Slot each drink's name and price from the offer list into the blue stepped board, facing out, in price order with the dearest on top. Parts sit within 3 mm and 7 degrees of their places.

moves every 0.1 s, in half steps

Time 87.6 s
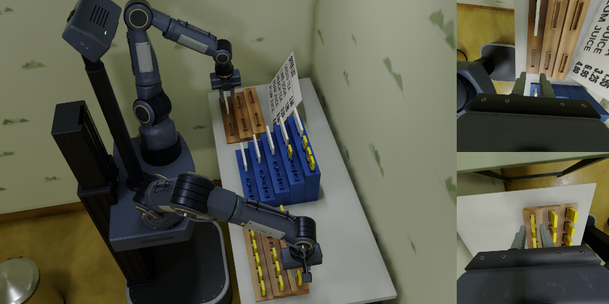C549 R533820402500600500401500486028e466721409 L480803578499600500599501514028e415701577

R498498502
hold
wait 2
R498514500
R498528500
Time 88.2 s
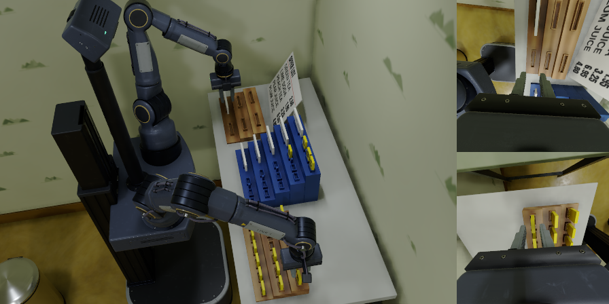C549 R533821402500600500401500486028e466722409 L480803578499600500599501514028e415701577

R498532500
R498526500
R498520500
R498514500
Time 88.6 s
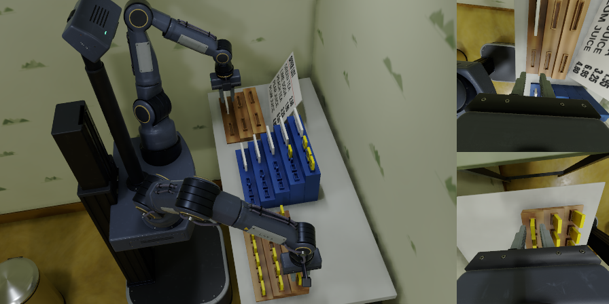C549 R533828402500600500401500486028e468724408 L480803578499600500599501514028e415701577

R498508500
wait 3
R498498502500500500472
hold
hold
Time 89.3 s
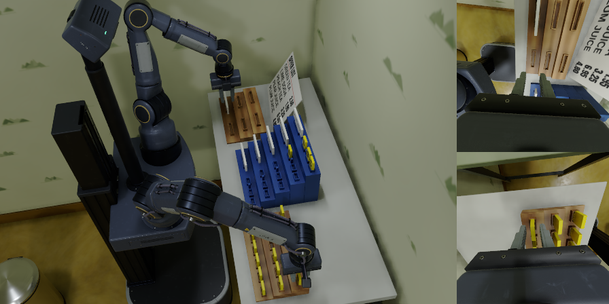C549 R533829402500600500401500486028e469725407 L480803578499600500599501514028e415701577

hold
hold
hold
hold
hold
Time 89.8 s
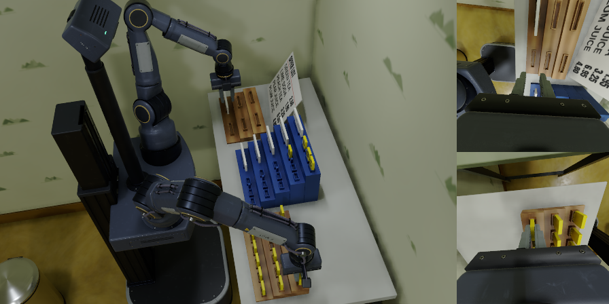C549 R533829402500600500401500486007e469725407 L480803578499600500599501514028e415701577

R498488500
R498470500
R498444502
R499424506
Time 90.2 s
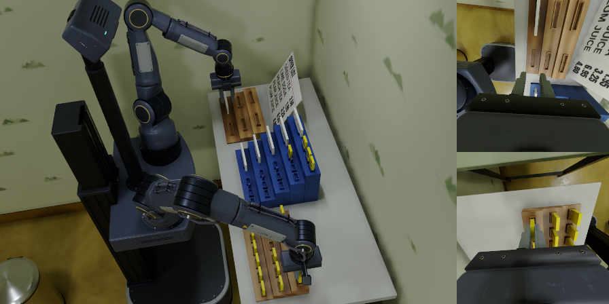C549 R533823402500600500401500486007e466722408 L480803578499600500599501514028e415701577

R499418526
R501428556
R502446584
R503468598
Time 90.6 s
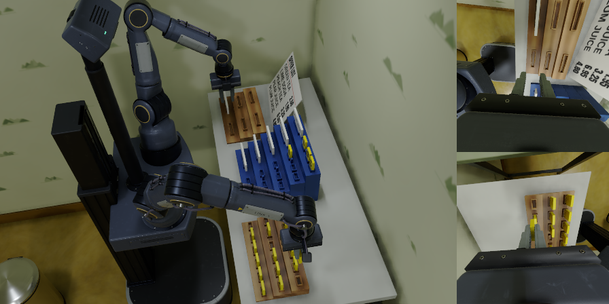C549 R534808413500600500401500486007e462716414 L480803578499600500599501514028e415701577

R504480604
R504484606
R503482608
R500482607
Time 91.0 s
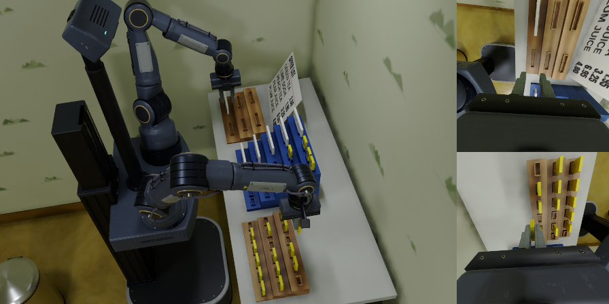C549 R535804433500600500401500486007e464714420 L480803578499600500599501514028e415701577

R503482608
R503482608
R502484606e532508529
R504484604
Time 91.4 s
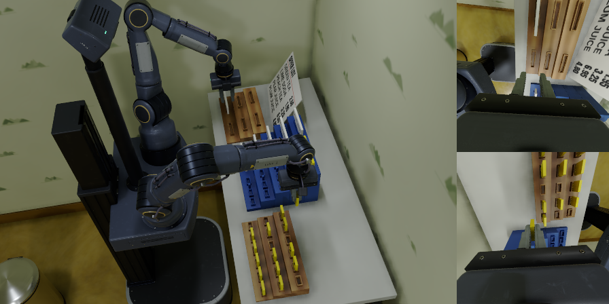C549 R536800459500600500401500486007e470715426 L480803578499600500599501514028e415701577

R504484606
R504482604
R502484606
R502484604
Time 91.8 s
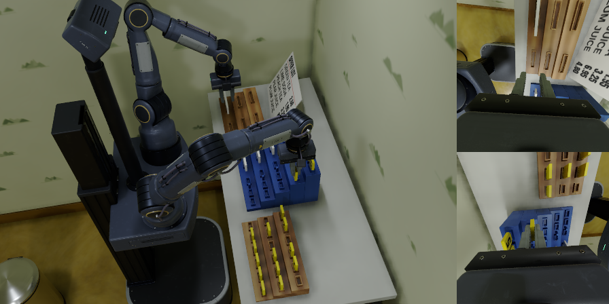C549 R537797479500600500401500486007e477717436 L480803578499600500599501514028e415701577

R503496590
R502516564
R500528536
R498524514
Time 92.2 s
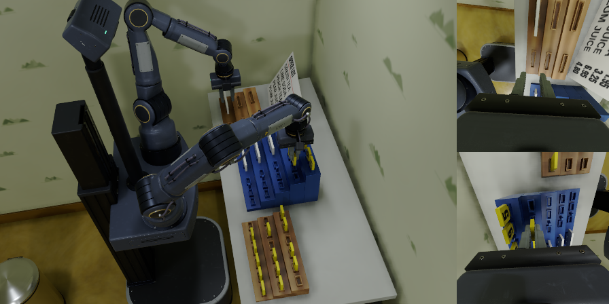C549 R537800497500600500401500486007e483720445 L480803578499600500599501514028e415701577

R498516502
R498510498
R498506498
hold
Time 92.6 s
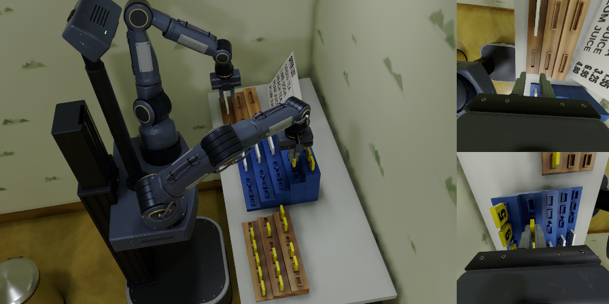C549 R537802498500600500401500486007e483721446 L480803578499600500599501514028e415701577

hold
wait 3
R498500496
hold
hold
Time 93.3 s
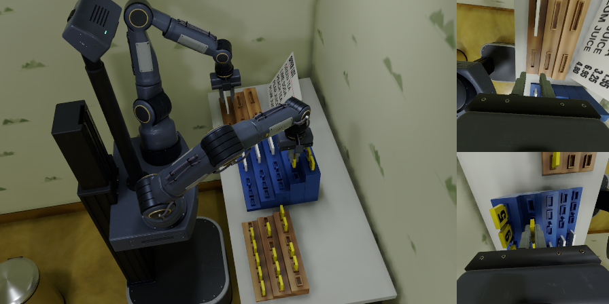C549 R537803497500600500401500486007e483721445 L480803578499600500599501514028e415701577

hold
R500500498
R500502498
R498506498
R496510498500498500500
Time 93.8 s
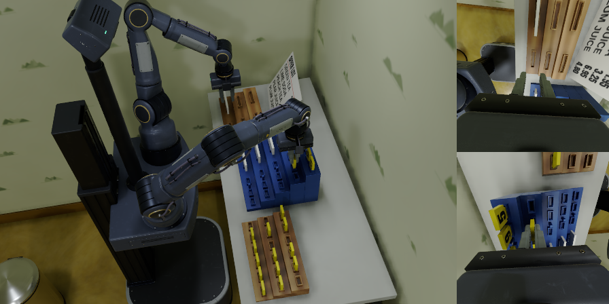C549 R537804497500600500401500486007e484721445 L480803578499600500599501514028e415701577

R498512498
R498514498
R498514500
R498512498
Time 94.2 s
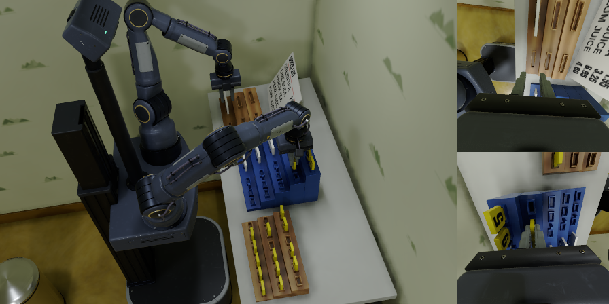C549 R537806497500600500401500485007e484722445 L480803578499600500599501514028e415701577

R498508498
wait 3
R500500498500500500521
hold
hold
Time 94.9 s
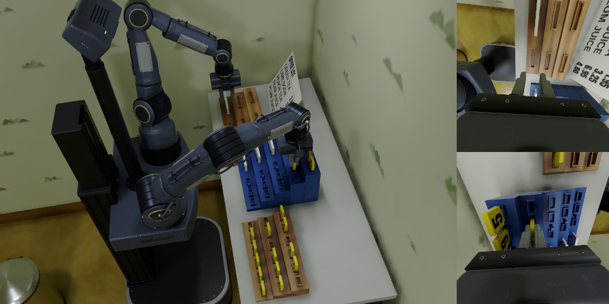C549 R537808497500600500401500485007e485722446 L480803578499600500599501514028e415701577

hold
hold
hold
R496482500
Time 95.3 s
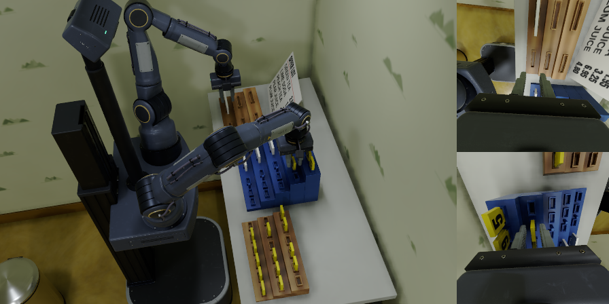C549 R537808497500600500401500485028e485722446 L480803578499600500599501514028e415701577

R496454498
R494434487
R488430467
R479460442
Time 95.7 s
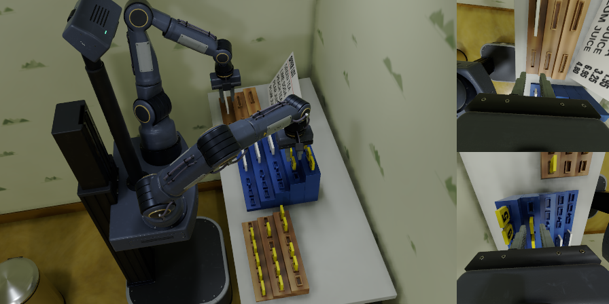C549 R536796494500600500401500485028e480718443 L480803578499600500599501514028e415701577

R473508423
R469544411500502500500
R465556409
R465558409
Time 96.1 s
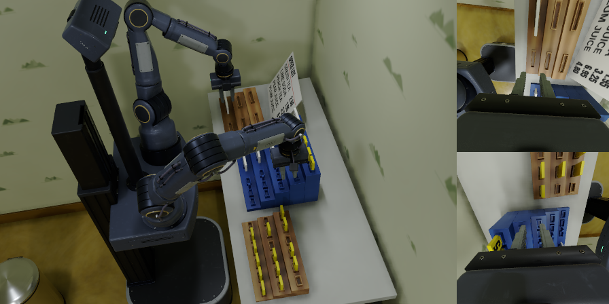C549 R531801479500600500401500486028e472714432 L480803578499600500599501514028e415701577

R467560411
R474558435
R483556460
R492548481
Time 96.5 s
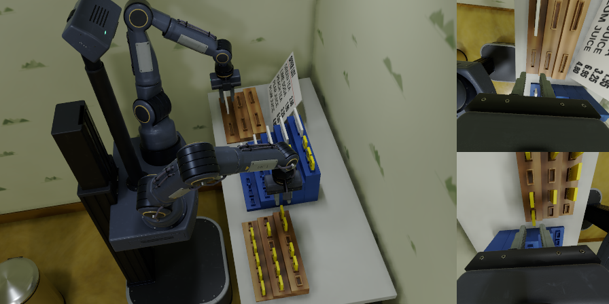C549 R525816462500600501401500486028e469715426 L480803578499600500599501514028e415701577

R497530494
R498514500
R498506500
R498500500
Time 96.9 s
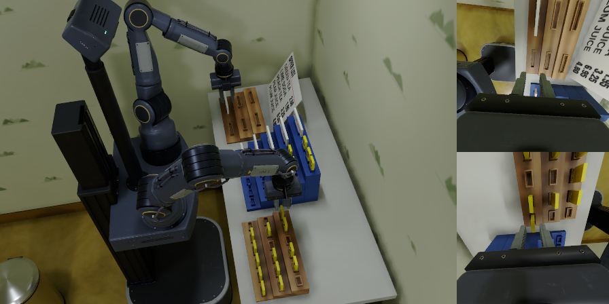C549 R525820461500600500401500486028e472716426 L480803578499600500599501514028e415701577

hold
hold
R498514500
R498530498
R498532498
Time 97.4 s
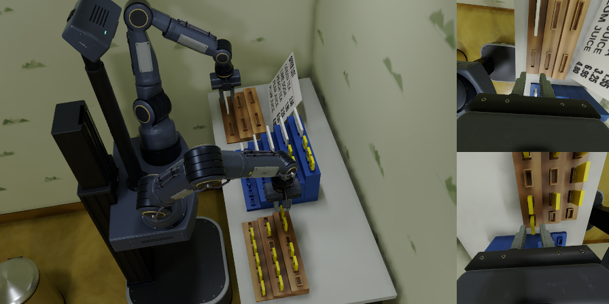C549 R525823461500600500401500486028e473717426 L480803578499600500599501514028e415701577

R500526500
R500520500
R498514500
R498506498
